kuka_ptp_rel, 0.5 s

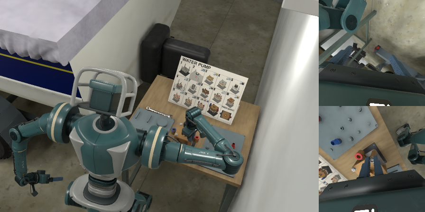R joints 49 85 -52 134 -101 88 166, 328 -339 931, 10 -5 -99, -88 46 -12, 12. L joints 5 57 -119 63 -103 -66 -159, 82 391 557, 61 -46 -64, 18 87 -46, 110. Torso joints 382. Base. Camera -761 -391 2283, 67 15 -72, 27 -96 6

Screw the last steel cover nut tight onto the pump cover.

R: PTP_REL {A1 -0.12, A2 0.47, A3 0.15, A4 0.00, A5 0.76, A6 -0.62, A7 -6.88}
R: GRIP(23.0)
L: PTP_REL {A1 -0.06, A2 -0.06, A3 0.01, A4 -0.11, A5 0.01, A6 -0.07, A7 0.02}
